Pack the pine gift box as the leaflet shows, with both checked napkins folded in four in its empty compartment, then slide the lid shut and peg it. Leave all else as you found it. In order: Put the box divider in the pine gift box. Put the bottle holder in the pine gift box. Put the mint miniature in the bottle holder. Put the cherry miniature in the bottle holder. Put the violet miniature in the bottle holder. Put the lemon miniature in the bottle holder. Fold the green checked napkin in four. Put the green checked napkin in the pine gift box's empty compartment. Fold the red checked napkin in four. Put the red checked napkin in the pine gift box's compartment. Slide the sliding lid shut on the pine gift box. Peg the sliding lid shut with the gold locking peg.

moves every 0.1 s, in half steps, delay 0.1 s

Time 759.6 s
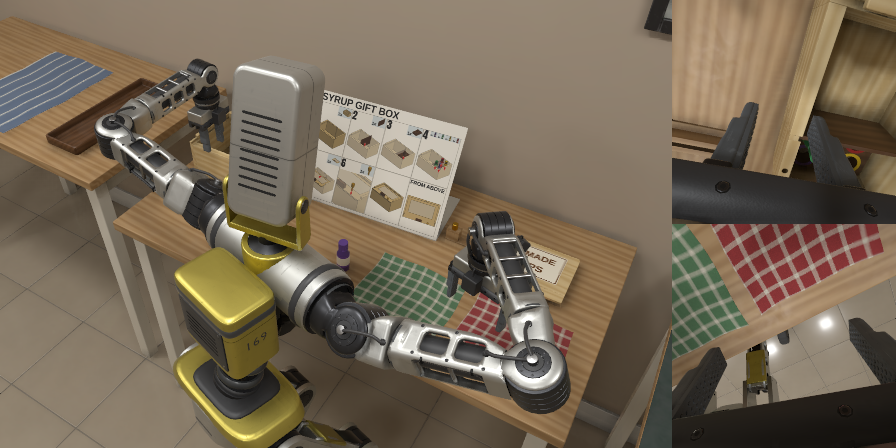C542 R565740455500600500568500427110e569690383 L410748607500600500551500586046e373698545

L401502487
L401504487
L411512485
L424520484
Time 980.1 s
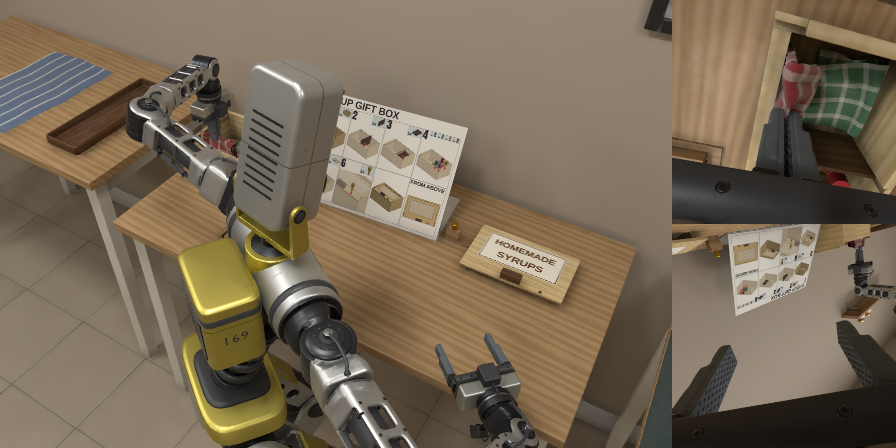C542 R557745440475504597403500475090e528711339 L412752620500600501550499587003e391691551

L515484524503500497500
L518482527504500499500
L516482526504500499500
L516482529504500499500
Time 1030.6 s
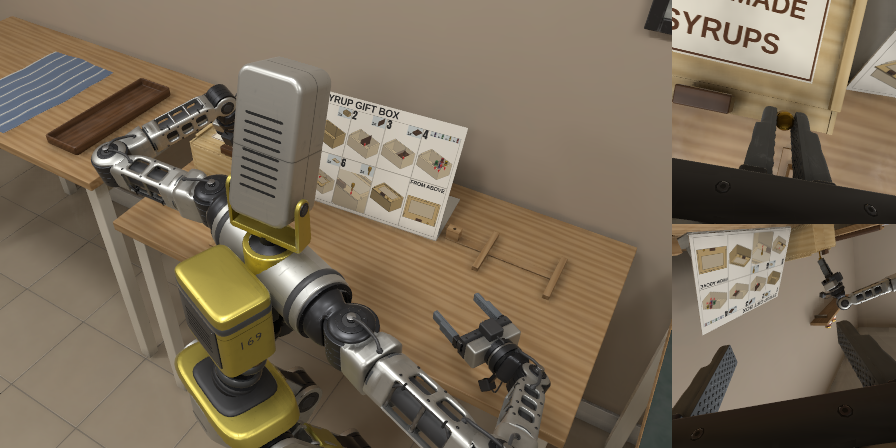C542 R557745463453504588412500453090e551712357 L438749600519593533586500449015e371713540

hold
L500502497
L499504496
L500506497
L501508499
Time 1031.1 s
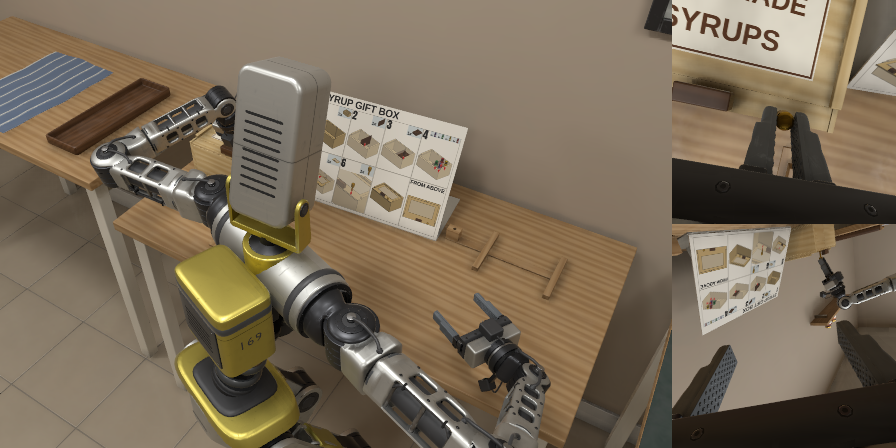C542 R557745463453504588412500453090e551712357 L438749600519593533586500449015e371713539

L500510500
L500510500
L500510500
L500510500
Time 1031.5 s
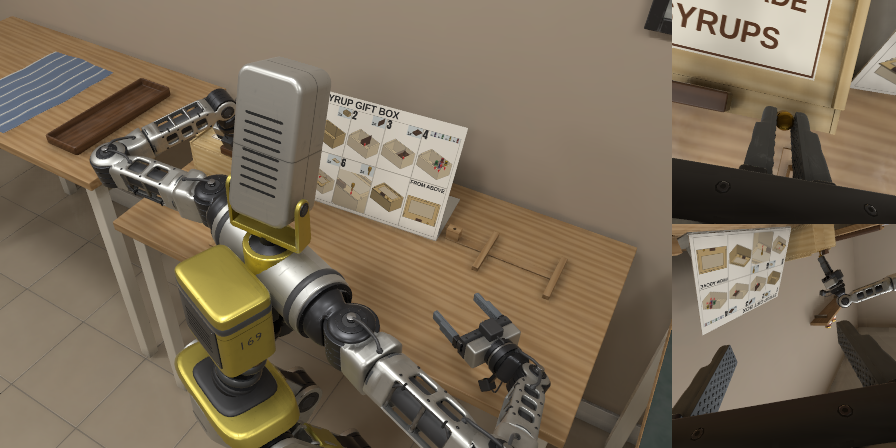C542 R557745463453504588412500453090e551712357 L438751600519593533586500449015e370713539

L501510499
L503508500
hold
hold
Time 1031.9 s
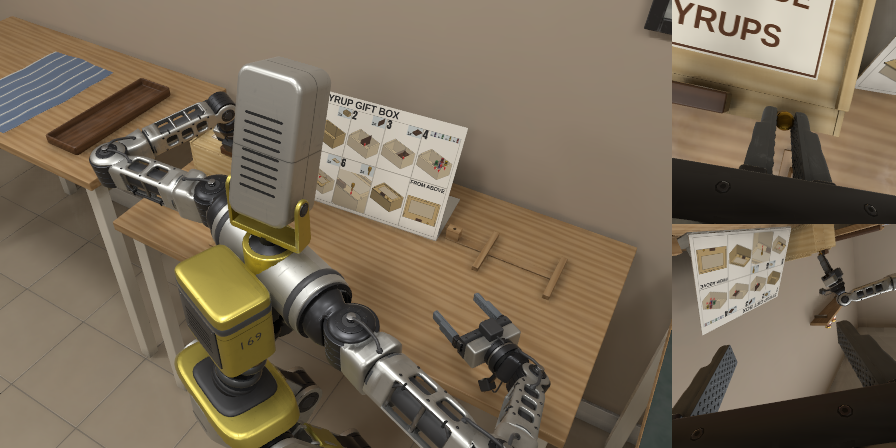C542 R557745463453504588412500453090e551712357 L438753600519593533586500449015e370713539

L501500499
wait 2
L501504499
L501506499
L501506499
L501506499
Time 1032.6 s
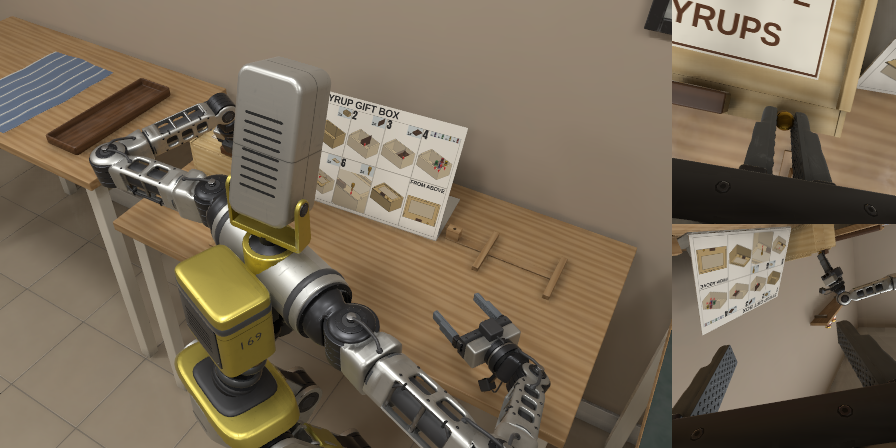C542 R557745463453504588412500453090e551712357 L438754600519593533586500449015e370713539

L501506499
L501506499
L501506499
L500506500
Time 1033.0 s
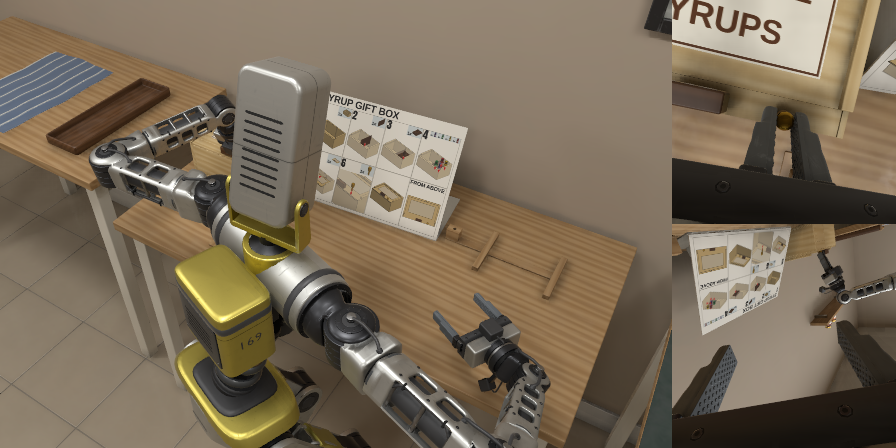C542 R557745463453504588412500453090e551712357 L438755600519592533586500449015e370713538

L500506500
L501508499
L501510499
L501512499
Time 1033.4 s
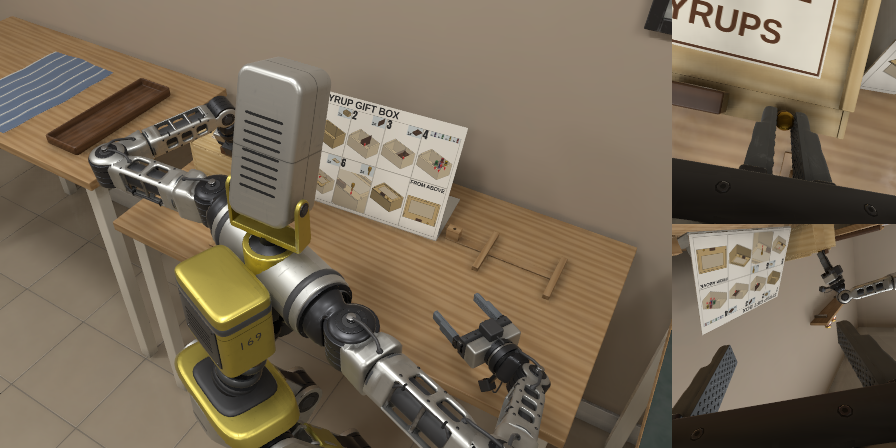C542 R557745463453503588412500453090e551712357 L438756600519592533586500449015e370713538

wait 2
L501510499
L501506499
L500504500
L500500500
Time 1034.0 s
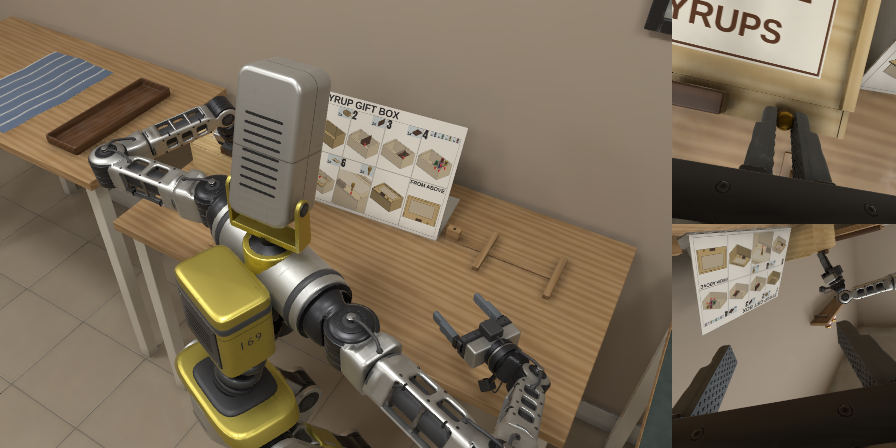C542 R557745463453504588412500453090e551712357 L438756600519592533586500449015e370713538

L500498500
L501494499
hold
hold
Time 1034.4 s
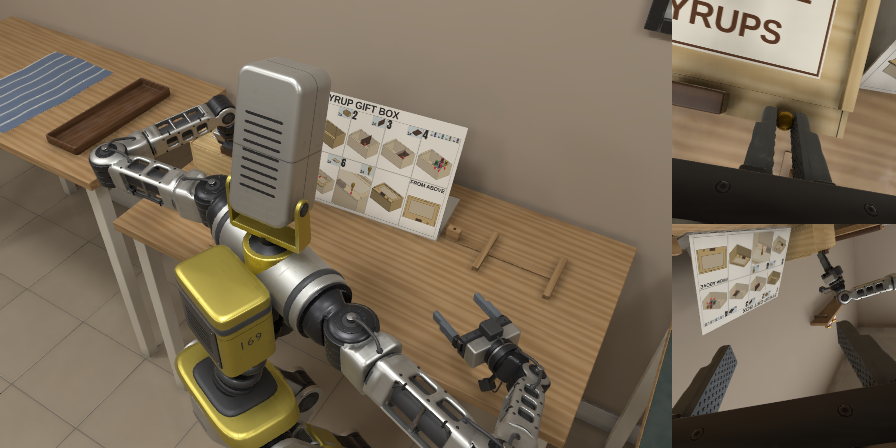C542 R557745463453504588412500453090e551712357 L438755600519593533586500449015e370713538

hold
L501490499
L500484497
L500482497
L501482499
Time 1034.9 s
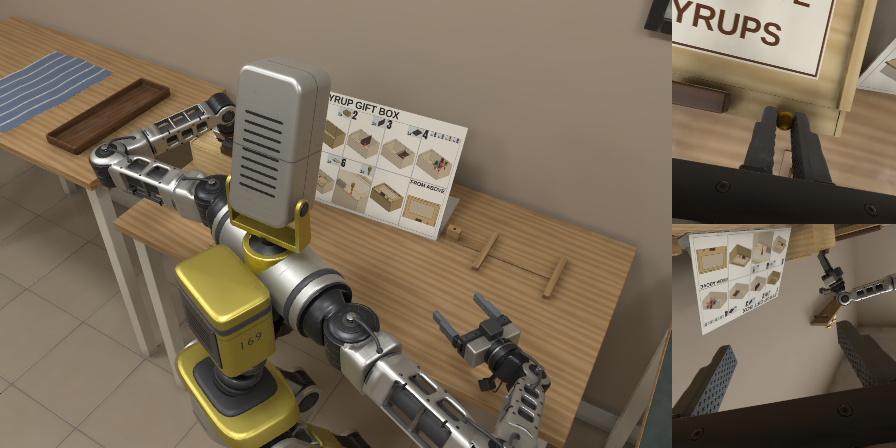C542 R557745463453504588412500453090e551712357 L438753600519593533586500449015e370713538

L501480499
L500480500e506506506
L499488501
L500496500
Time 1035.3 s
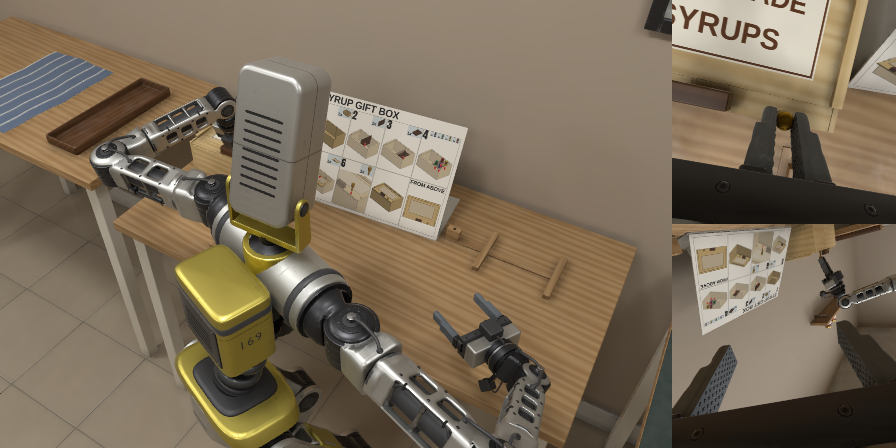C542 R557745463453504588412500453090e552711358 L438749599519593532586500449015e371713539

hold
hold
L499506501
L499510501
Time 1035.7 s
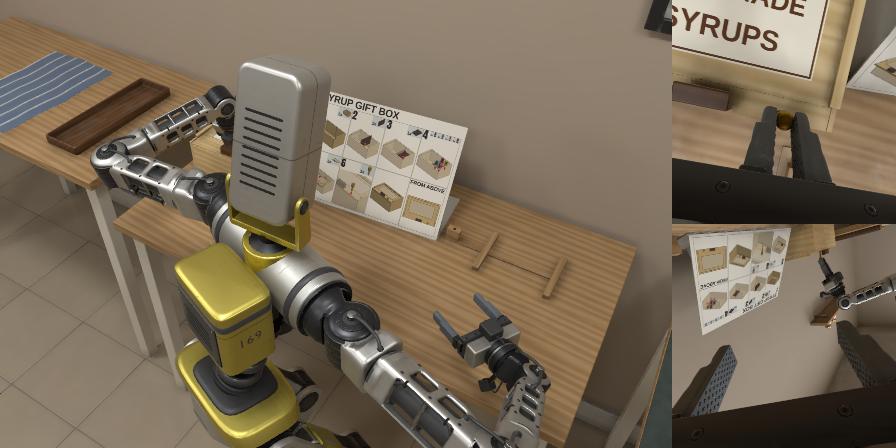C542 R557745463453504588412500453090e552711358 L438749599519593532586500449015e371713539

L500512500
L501510499
L501510499
L500512500
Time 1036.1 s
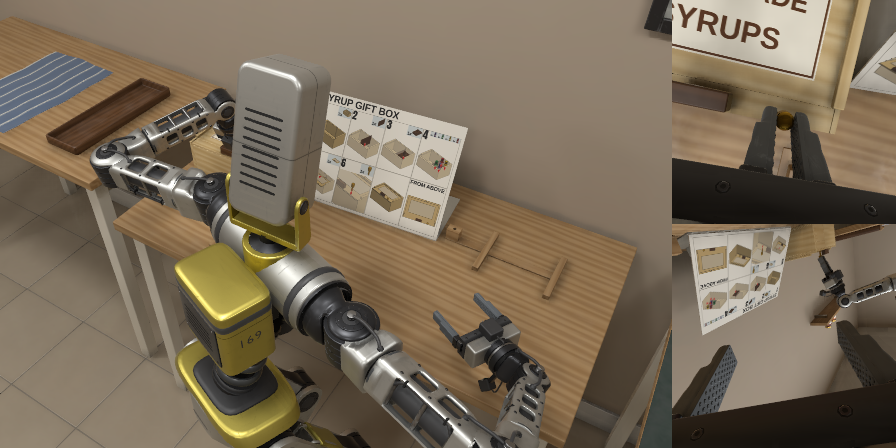C542 R557745463453504588412500453090e552711358 L438751600519593533586500449015e370713539

L501514499
L501514499
L500512497
L500510497
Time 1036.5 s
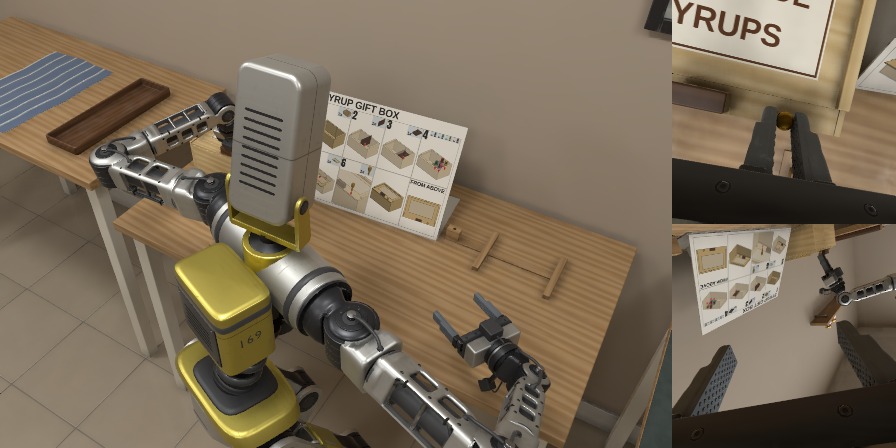C542 R557745463453504588412500453090e552711358 L438754600519592533586500449015e370713538

L501508499
L501508499
L501506499
L501506499
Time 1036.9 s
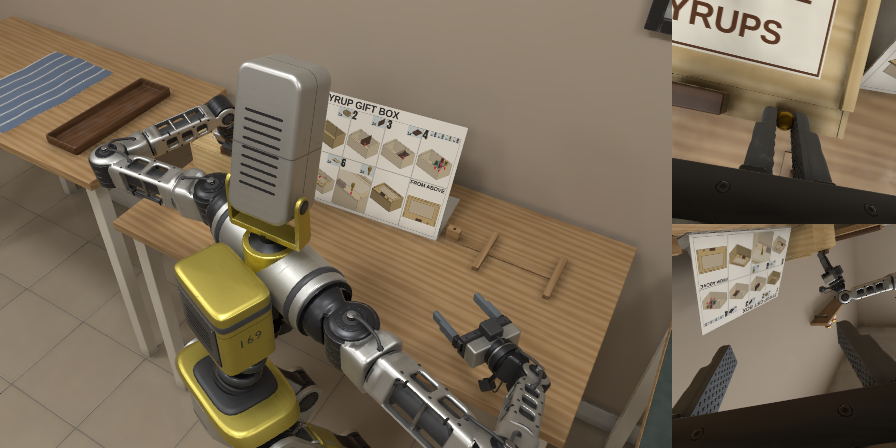C542 R557745463453504588412500453090e552711358 L438756600519592533586500449015e370713538

L501510499
L501512499
L500514500
L500518500
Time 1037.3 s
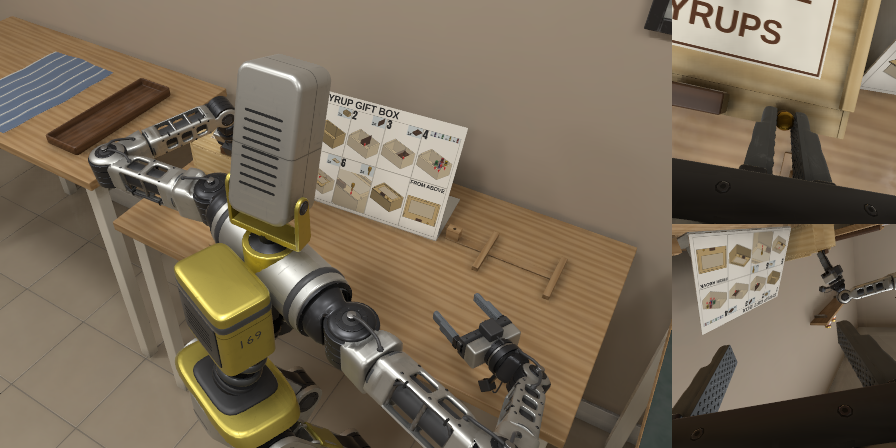C542 R557745463453503588412500453090e552711358 L438756600519592534586500449015e370713538

L500520500
L500522500496500501500
hold
hold
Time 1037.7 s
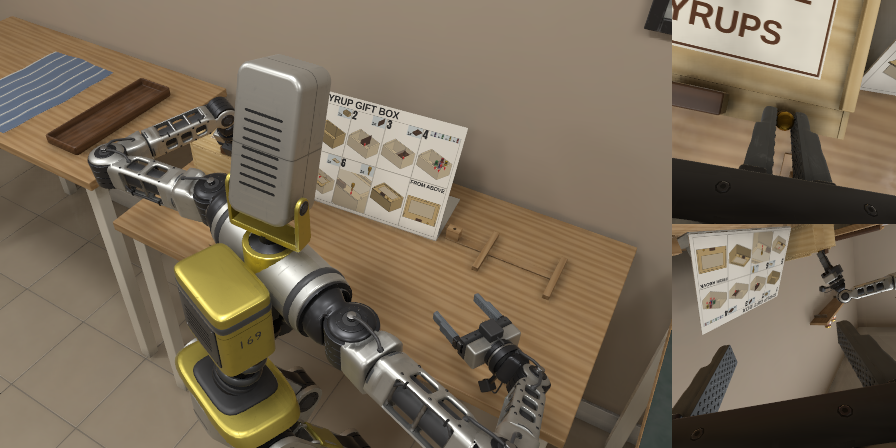C542 R557745462453503588412500453090e552711358 L438756600520592534586500449015e370713538

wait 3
L500518497
L500516497
L499512499
L500510500
L501508499
L501504499
